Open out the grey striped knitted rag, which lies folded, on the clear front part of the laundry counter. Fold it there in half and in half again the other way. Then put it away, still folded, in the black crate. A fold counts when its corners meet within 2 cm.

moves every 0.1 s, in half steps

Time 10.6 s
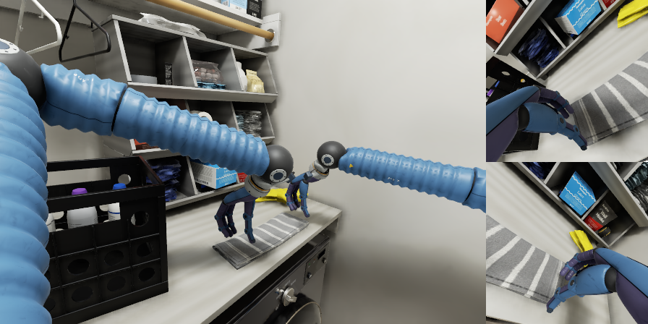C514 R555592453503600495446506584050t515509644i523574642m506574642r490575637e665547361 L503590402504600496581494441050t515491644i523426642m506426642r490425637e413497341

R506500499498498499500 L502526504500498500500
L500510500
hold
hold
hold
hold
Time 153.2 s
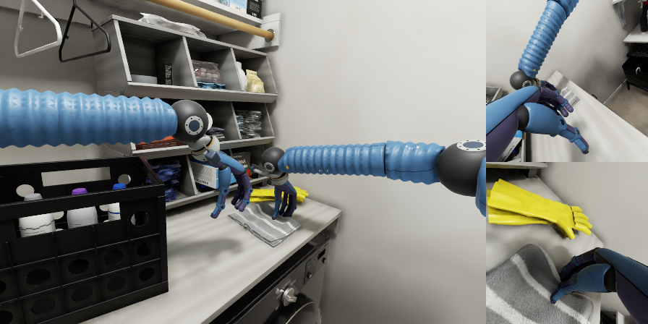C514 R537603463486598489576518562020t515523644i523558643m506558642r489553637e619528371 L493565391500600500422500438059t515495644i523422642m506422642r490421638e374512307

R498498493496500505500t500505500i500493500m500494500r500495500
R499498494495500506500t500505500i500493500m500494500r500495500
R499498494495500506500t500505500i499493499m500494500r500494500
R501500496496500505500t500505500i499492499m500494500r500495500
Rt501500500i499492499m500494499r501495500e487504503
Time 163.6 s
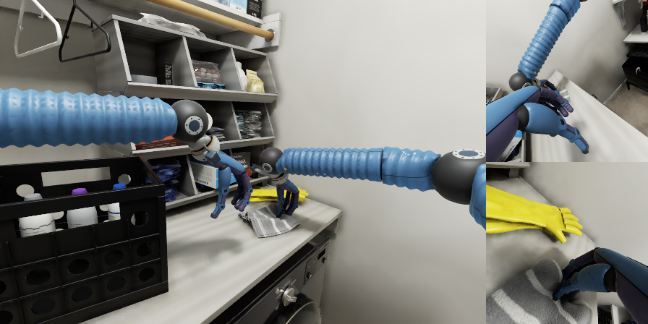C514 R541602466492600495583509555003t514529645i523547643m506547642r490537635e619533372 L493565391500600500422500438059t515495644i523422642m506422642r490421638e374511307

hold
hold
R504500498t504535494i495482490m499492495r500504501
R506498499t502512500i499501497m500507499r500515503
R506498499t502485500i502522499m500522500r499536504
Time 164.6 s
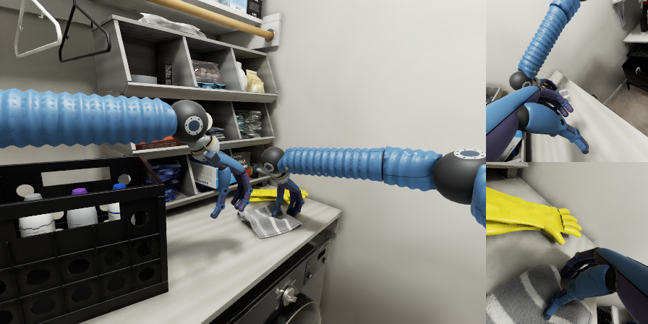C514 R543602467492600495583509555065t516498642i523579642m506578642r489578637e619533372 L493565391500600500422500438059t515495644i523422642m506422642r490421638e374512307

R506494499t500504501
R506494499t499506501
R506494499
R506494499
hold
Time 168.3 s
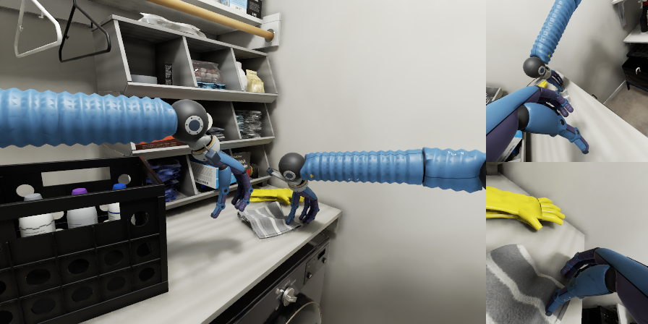C514 R552602454487599504583508555059t515504643i523578642m506578642r489579637e640530367 L493565391500600500422500438059t515495644i523422642m506422642r490421638e374512307

hold
hold
hold
R500498497t500503500i500497500m500496499r500497500
R497498495t500505501i500495501m500495500r500495500
R495498493499500502500t500505501i500495500m500495500
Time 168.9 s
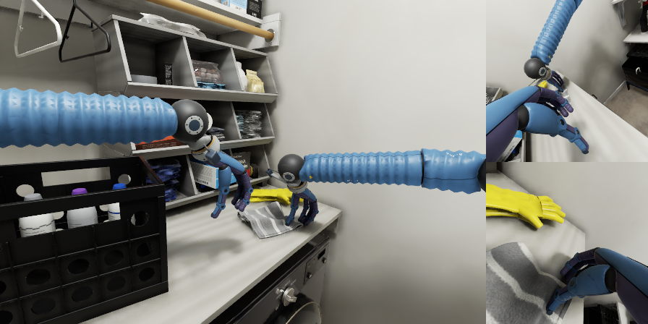C514 R552603454487599504584509554053t514507644i523575642m506574642r489575637e640530368 L493565391500600500422500438059t515495644i523422642m506422642r490421638e374512307

R497498495t500505500i500495500m500495500r500495500
R497498495t500504500i500494500m500495500r500495500
R497498495500498503500t500505500m500495500r500495500
R498498493t500505500i500495500m500495500r500495500
R499498494499500502500t501505500i500494500m500495500r500495500
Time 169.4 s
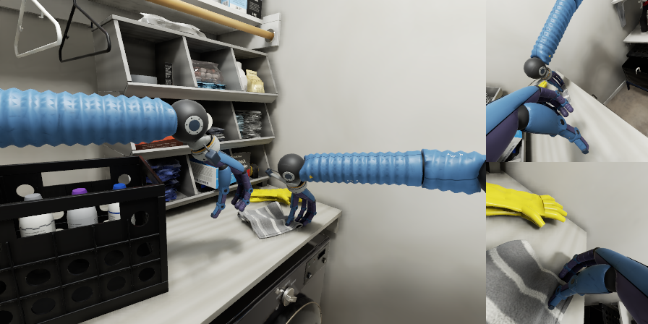C514 R550603453485599503583511554038t515514644i523567642m506566642r489567637e640531368 L493565391500600500422500438059t515495644i523422642m506422642r490421638e374512307

R497498495499500502500t500505500m500495500r500495500
R497498495499500502500t500505500i500495500m500495500r500495500
R497498495499500502500t500505500i500494500m500495500r500495500
R498498496497500503500t500505500i500494500m500495500r500495500
R498498496499500504500t500505500i500494500m500495500r500495500
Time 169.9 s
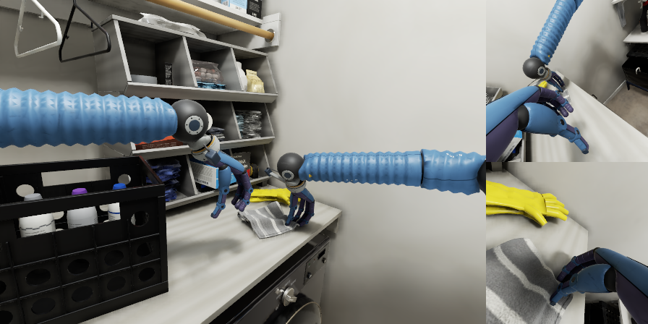C514 R549603452483599501583514554025t515520644i523559643m506560643r489559637e640531368 L493565391500600500422500438059t515495644i523422642m506422642r490421638e374512307

R499498494499500504500t500505500i500494500m500494500r500495500
R499498494497500503500t500501500i500493499m500493499r500495500
R498498496496498505500i499492499m500492499r500495500
R498498496498498506500i499491498m500492498r500495500
R499498494498500506500t500501500i499496498m500492498r500495500
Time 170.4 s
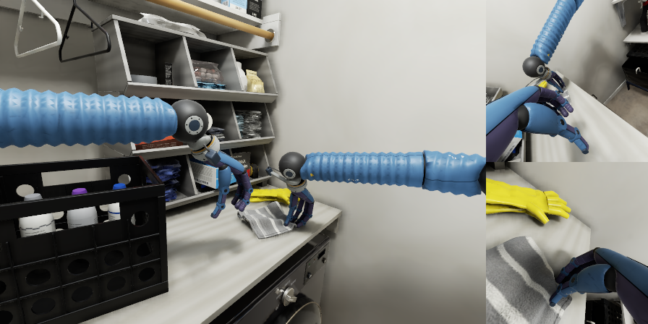C514 R548603451479598499582519554022t515518644i524554644m506555644r489551637e641532368 L493565391500600500422500438059t515495644i523422642m506422642r490421638e374512307

Rt500501500m500492498r500495500
R500498497497500503500t500508500i499492497m500496497r500495500
Rt501524500i497484494m499493495
Rt502539497i495478490m499489493
Rt503542495i495480490m499486494r500498500
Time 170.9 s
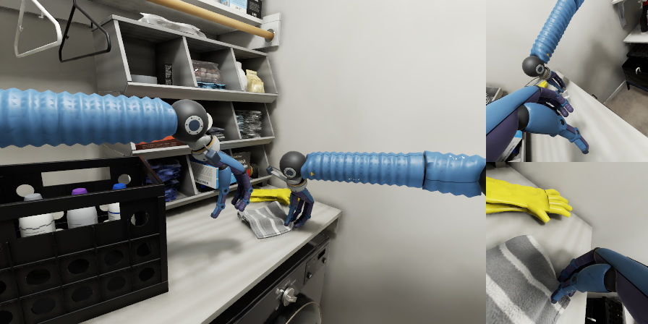C514 R547603451477597497582521554012t514524644i521548641m506553643r489546637e642533368 L493565391500600500422500438059t515495644i523422642m506422642r490421638e374512307

Rt503541495i496480490r500498500
Rt504539494i495478489m499483492r500496500
Rt504539493i491479490m500486494
Ri491480491
Rt505540493i492479490
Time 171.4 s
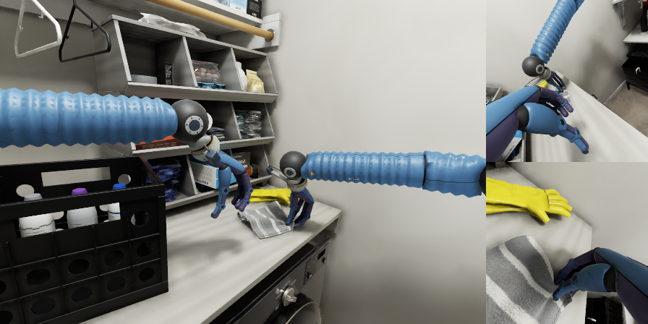C514 R547603451477597497582521554003t513528644i525545642m507547642r489542638e642533368 L493565391500600500422500438059t515495644i523422642m506422642r490421638e374512307

Rm498486494
Ri492479488
Ri493478488
Rt506541493
hold
R500488497500496497500 L503496497500494500500
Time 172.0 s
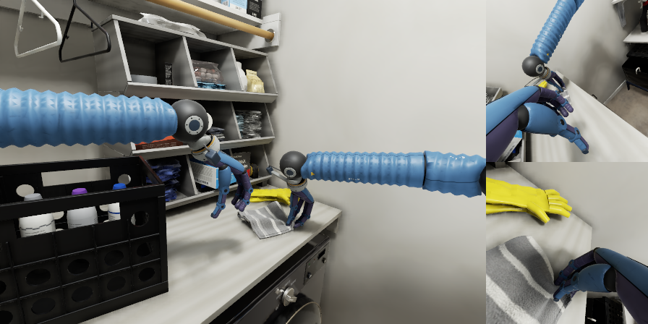C514 R547603451477597497582521554002t511528644i523544643m504546642r489542638e642533368 L493565391500600500422500438059t515495644i523422642m506422642r490421638e374512307

R493468496501492493500 L504496495500482500500
R484448494502488488500 L505496494500470500500
R479434493501484486500 L505496494500464500500e511474496
R477430494500482484500 L505496494500462500500e514468496
R475430495500480484500 L505496494502462501500
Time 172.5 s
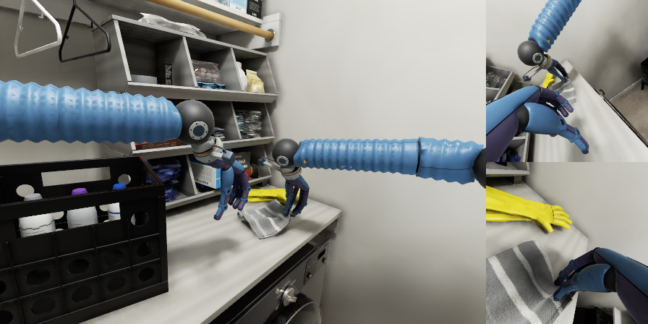C514 R543591450487599496577513563002t511529645i523545643m504546642r489542638e635525367 L494565390500600499440500420059t515495644i523422642m506422642r490421638e376506306

R471430494501478486500 L507496495502462501500
R466428491502472488500 L507496495500460500500
R462424487502468488500 L505498494500460500500
R456420484500464487500 L505496494502458501500e525466507
R450418482499460489500 L504496495502458501500e530462511
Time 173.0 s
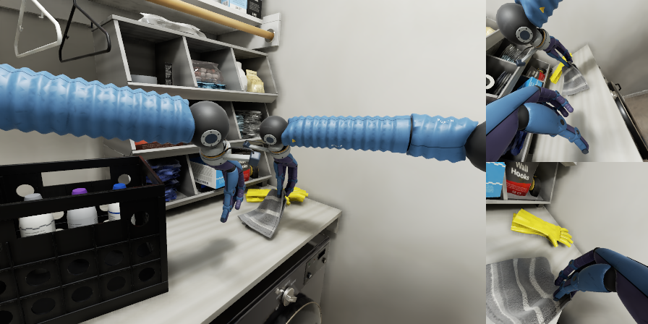C514 R534572448501600495559504581002t512529645i524545643m504546643r489542638e627514366 L494565390500600500473500404059t515495644i523422642m506422642r490421638e381498306

R448418481500458490500 L507496495500458500500
R451418481500456490500 L507496495500456500500e523492529
R451422478500452490500 L505498497500454500500e525498533
R451422475499448492500 L503498497499452502500
R452422471501444493500 L503494497500448503500
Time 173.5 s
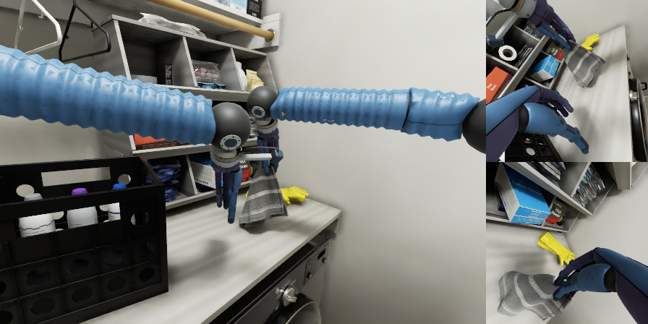C514 R521552444513599497520500598002t513529645i524545643m504546643r489542638e620504362 L495565389501600500514500401059t515495644i523422642m506422642r490421638e388492311

R458426466501440493500 L507494495502446501500
R464432462501436493500 L507496495500444500500e552460528
R470442465502438494500 L504498495499446502500e552462525
R474452468501446496500 L501496498499452502500
R480462474500458497500 L501498498499462502500
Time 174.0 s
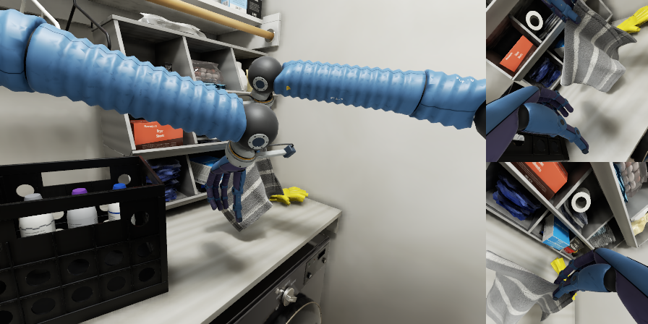C514 R512537436518598507471499596002t513529645i524546643m504546643r489542638e623500360 L495565389500600500555500417059t515495644i523422642m506422642r490421638e400482317

R482470480498470499500 L501496498502474501500
R490480487500482500500 L501496498502486501500
R496490492500492500500 L501496498500494500500
hold
hold
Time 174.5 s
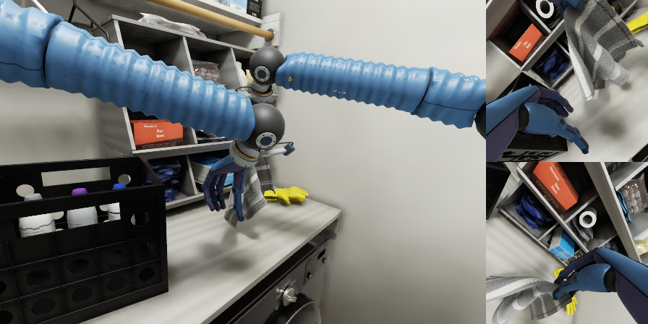C514 R508532433518598510453500588002t514529645i524546644m504546643r489542638e623500360 L495565389500600500569500427059t515495644i523422642m506422642r490421638e404481319

hold
hold
hold
hold
R503496497 L500498497
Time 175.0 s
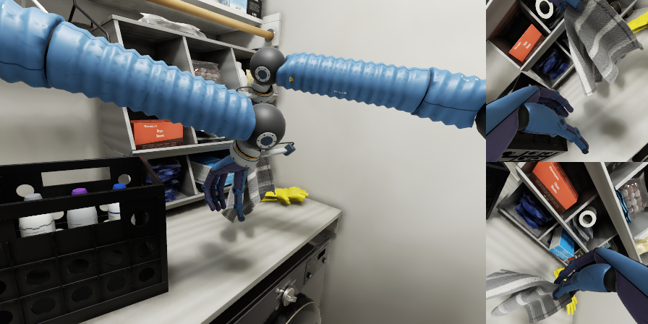C514 R508532433518598510453500588002t514529645i524546644m504546643r489542638e623500360 L495565389500600500569500427059t515495644i523422642m506422642r490421638e404481319

hold
hold
hold
hold
hold
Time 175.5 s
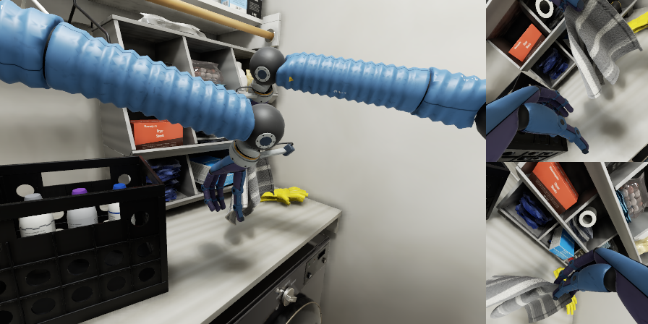C514 R508532434518598510453500588002t514529645i524546644m504546643r489542638e623500360 L495565389500600500569500427059t515495644i523422642m506422642r490421638e404481319

hold
hold
hold
hold
hold
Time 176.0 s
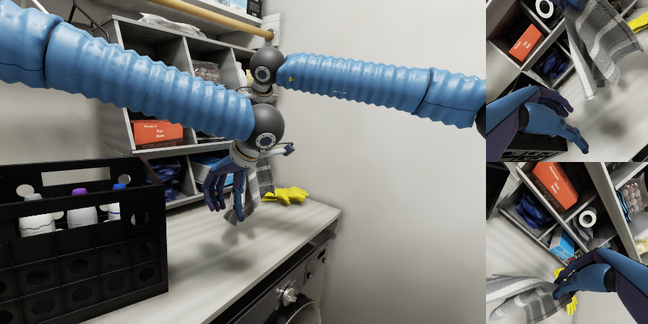C514 R508532434518598510453500588002t514529645i524546644m504546643r489542638e623500360 L495565389500600500569500427059t515495644i523422642m506422642r490421638e404481319

hold
hold
hold
hold
hold
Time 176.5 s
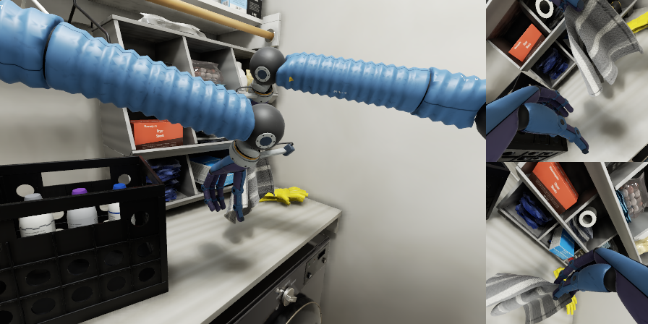C514 R508532434518598510453500588002t514529645i524546644m504546643r489542638e623500360 L495565389500600500569500427059t515495644i523422642m506422642r490421638e404481319

hold
hold
hold
hold
hold
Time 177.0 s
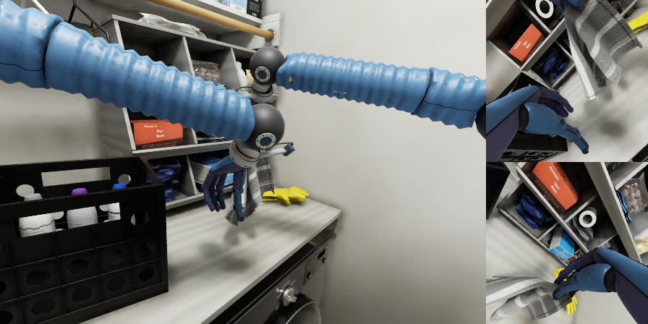C514 R508532434518598510453500588002t514529645i524546644m504546643r489542638e623500360 L495565389500600500569500427059t515495644i523422642m506422642r490421638e404481319

hold
hold
hold
hold
hold
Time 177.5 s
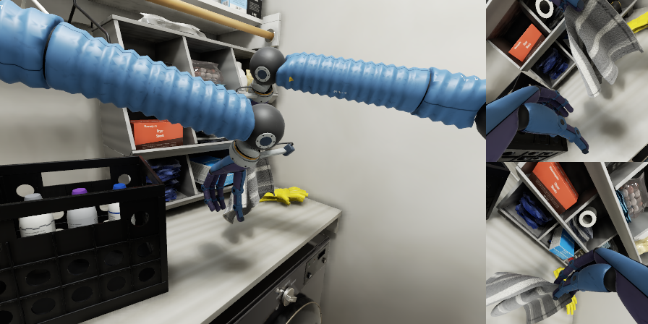C514 R508532434518598510453500588002t514529645i524546644m504546643r489542638e623500360 L495565389500600500569500427059t515495644i523422642m506422642r490421638e404481319

hold
hold
hold
hold
hold
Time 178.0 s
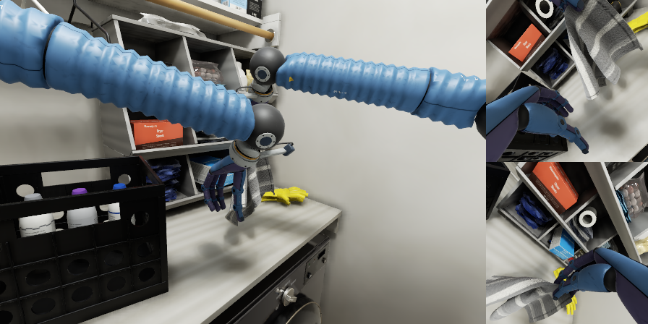C514 R508532434518598510453500588002t514529645i524546644m504546643r489542638e623500360 L495565389500600500569500427059t515495644i523422642m506422642r490421638e404481319

hold
hold
hold
hold
hold
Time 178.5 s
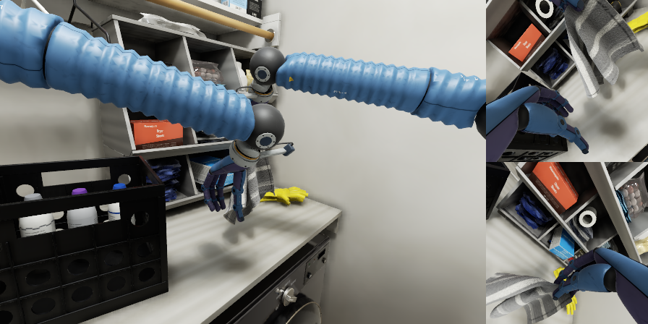C514 R508532434518598510453500588002t514529645i524546644m504546643r489542638e623500360 L495565389500600500569500427059t515495644i523422642m506422642r490421638e404481319

hold
hold
hold
hold
hold
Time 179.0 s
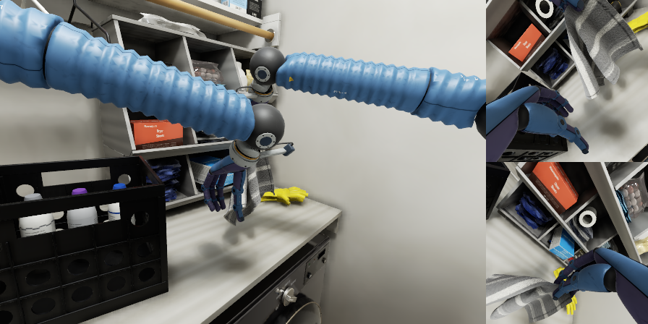C514 R508532434518598510453500588002t514529645i524546644m504546643r489542638e623500360 L495565389500600500569500427059t515495644i523422642m506422642r490421638e404481319

hold
hold
hold
hold
hold
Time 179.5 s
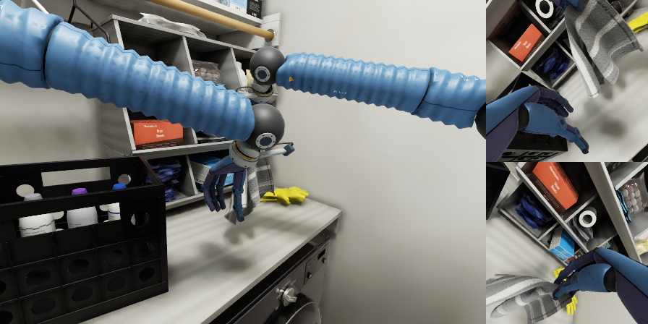C514 R508532434518598510453500588002t514529645i524546644m504546643r489542638e623500360 L495565389500600500569500427059t515495644i523422642m506422642r490421638e404481319

hold
hold
hold
hold
hold
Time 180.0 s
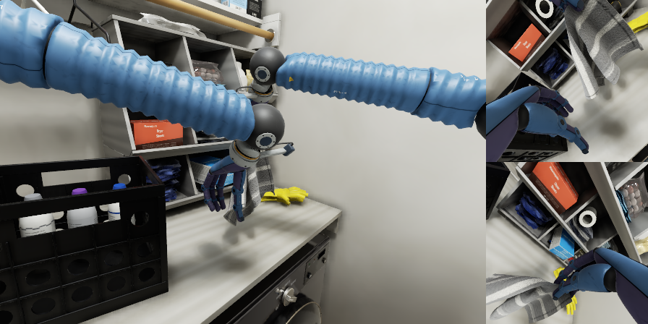C514 R508532434518598510453500588002t514529645i524546644m504546643r489542638e623500360 L495565389500600500569500427059t515495644i523422642m506422642r490421638e404481319

hold
hold
hold
hold
hold
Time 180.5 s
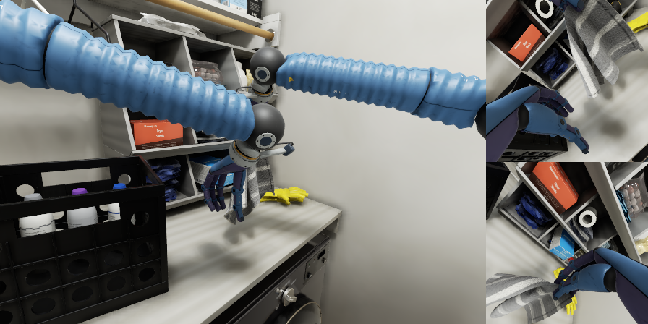C514 R508532434518598510453500588002t514529645i524546644m504546643r489542638e623500360 L495565389500600500569500427059t515495644i523422642m506422642r490421638e404481319

hold
hold
hold
hold
hold
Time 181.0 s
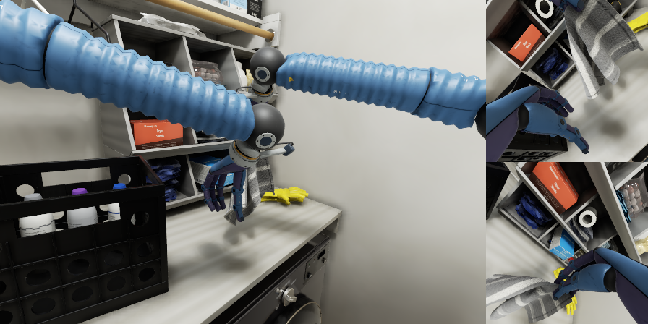C514 R508532434518598510453500588002t514529645i524546644m504546643r489542638e623500360 L495565389500600500569500427059t515495644i523422642m506422642r490421638e404481319

hold
L504496498i500499500m500499500r500499500
R511496499500506500500 L509494505505498497500t500502500i500498500m500498500r500498500
R522496502500512500500 L514492514512496495500e508498506
R535496508500522500500 L521488528520494491500
R545494511500528500500 L531486538527492486500
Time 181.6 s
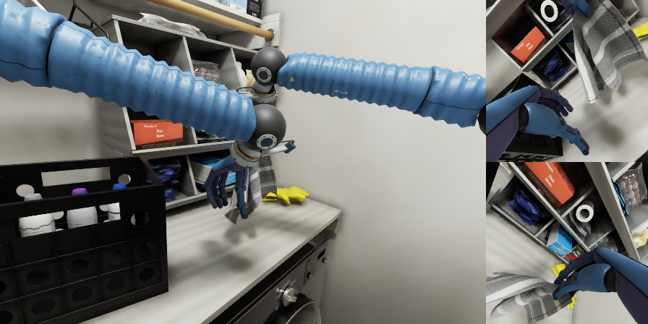C514 R512532435519598508461500592002t514529645i524546644m504546643r489542638e624499360 L497564393504600508571503429062t515497644i523420642m506420642r489420638e405480319

R551494513500532500500 L534486544531492484500
R551496513500534500500 L533488545532492483500
R550496512500536500500 L531488544532490483500e515506520
R550496512501536498500e498486493 L531488544532490483500e519504524
R551496513501534498500 L533486545534490484500e516518534
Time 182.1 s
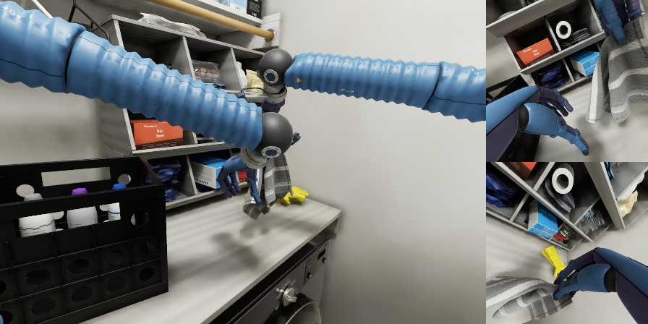C514 R523532438520598502488500599002t513529645i524545643m504546643r489542638e627496357 L505561406516593533577510436062t515497644i523420642m506420642r490420638e408481324

R552494512500534500500 L534488544534490484500e506544549
R551498513500534500500 L534492544532492483500e509546549
R548498514500532500500 L531490544531492484500e509548549
R541496510500528500500 L528490538527492486500e506552549
R536496506500524500500 L523492529522494489500e507546542
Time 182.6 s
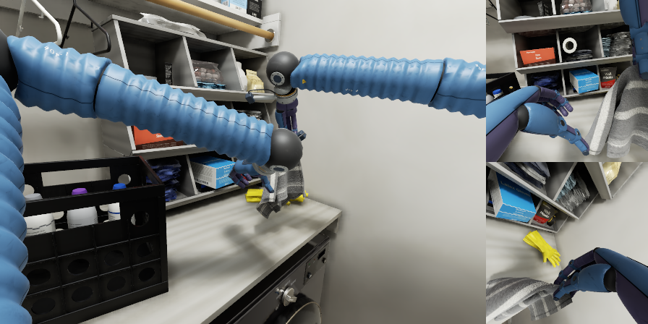C514 R537532442520598496520500598001t512529645i524545643m504546643r489542638e628494356 L514558421525575561584515447062t515497644i523420642m506420642r490420638e410491335

R526494503501516498500 L518492520516496493500e507532529
R517496501501510498500 L512494510511496496500e504528524
R510496498 L506496502505498497500
hold
hold
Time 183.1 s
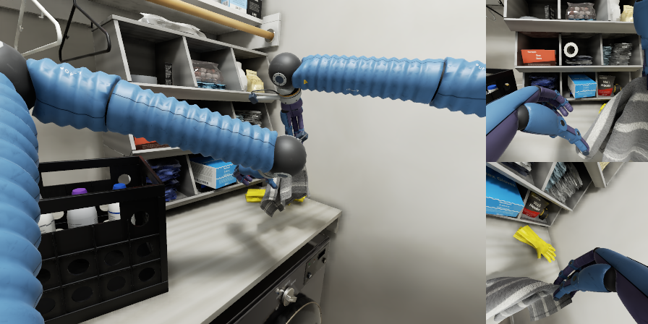C514 R540532443520598494529500596001t512529645i524545643m504546643r489542638e628493356 L517557425526569568586516451062t515497644i523420642m506420642r490420638e411496339

hold
R503496497
hold
hold
hold
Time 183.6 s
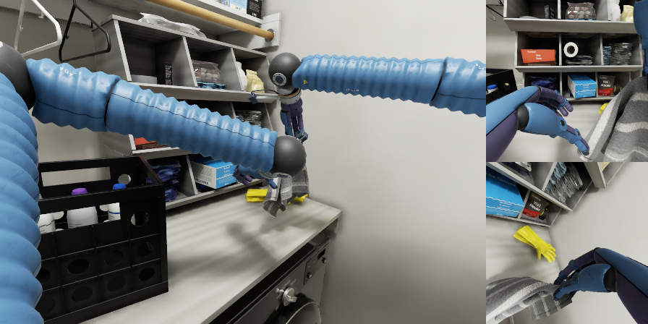C514 R540532443520598494529500596001t512529645i524545643m504546643r489542638e628493356 L517557425526569568586516451062t515497644i523420642m506420642r490420638e411496339

hold
hold
hold
hold
L504496498
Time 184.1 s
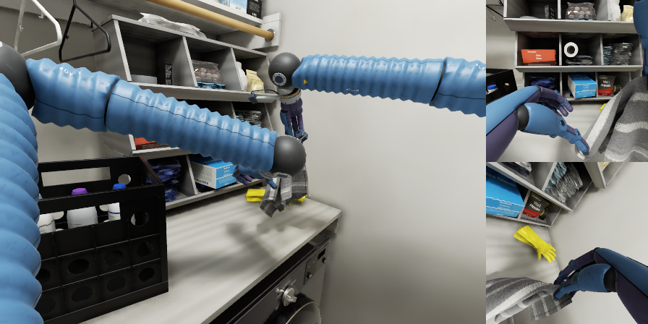C514 R540532443520598494529500596001t512529645i524545643m504546643r489542638e628493356 L517557425526569568586516451062t515497644i523420642m506420642r490420638e411496339

hold
hold
hold
hold
hold
